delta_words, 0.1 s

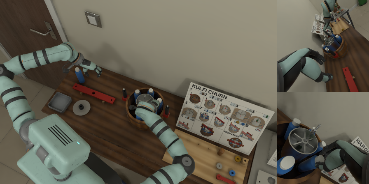R 38 1183 575, 0 100 0, 58 0 82, 18, tips 12 23 105, 17 54 105, 4 53 105. L -275 1058 724, 1 100 -1, -100 1 4, 40, tips 13 -13 105, 18 -65 105, 4 -65 105. Base. Camera 1352, -3 86 50, 100 4 0

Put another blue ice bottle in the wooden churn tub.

R right 1 down 5 close 15t502517495i499487496m500495498 L right 0 open 1t500500500m500500500 B500500500
